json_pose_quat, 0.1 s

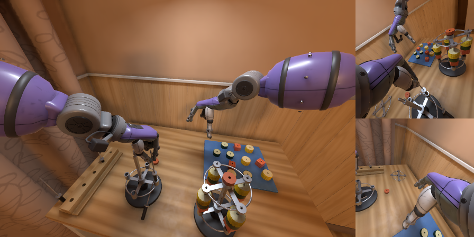R 510 -81 223, -14 22 -97, 85 52 0, 96, tips 15 -12 123, 24 104 125, 6 106 125, -10 40 66. L 376 81 203, -9 -13 -99, -64 77 -4, 0, tips 15 -40 124, 16 -54 125, 6 -45 63, -10 -43 55. Base. Camera 115 0 533, 82 0 -57, 0 -100 0
{"right": {"position": [0.510, -0.081, 0.223], "rotation": [0.116, -0.483, -0.866, -0.063], "gripper": 0.096, "thumb": [0.015, -0.012, 0.123], "index": [0.024, 0.104, 0.125], "middle": [0.006, 0.106, 0.125], "ring": [-0.010, 0.040, 0.066]}, "left": {"position": [0.376, 0.081, 0.203], "rotation": [0.064, 0.339, -0.937, 0.046], "gripper": 0.000, "thumb": [0.015, -0.040, 0.124], "index": [0.016, -0.054, 0.125], "middle": [0.006, -0.045, 0.063], "ring": [-0.010, -0.043, 0.055]}, "base": [0.000, 0.000, 0.000]}

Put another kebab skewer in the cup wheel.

{"right": {"thumb": [0.015, -0.013, 0.123], "index": [0.023, 0.106, 0.124], "middle": [0.006, 0.107, 0.125]}, "left": {"position": [0.376, 0.080, 0.202], "thumb": [0.018, -0.052, 0.120], "index": [0.018, -0.042, 0.121]}}
